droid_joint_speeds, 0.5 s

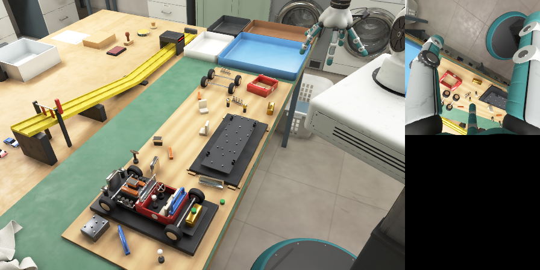R joints 41 23 120 0 37 -131, 403 -298 243, 0 0 -100, 0 100 0, 158, tips 0 -90 147, 113 -37 129, 53 73 147, -53 73 147, -113 -37 129. Torso joints 859. Base. Camera -85 713 730, 57 -50 -65, -66 -75 0

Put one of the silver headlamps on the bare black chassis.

[0.00, 0.01, -0.01, 0.00, 0.00, -0.01, 0.00, 0.000, 0.000, 0.000, 0.000, 0.000, 0.000, 0.000, 0.000, 0.000, 0.000, 0.000, 0.000, 0.000, 0.000, 0.000, 0.000, 0.002, -0.004, 0.000]
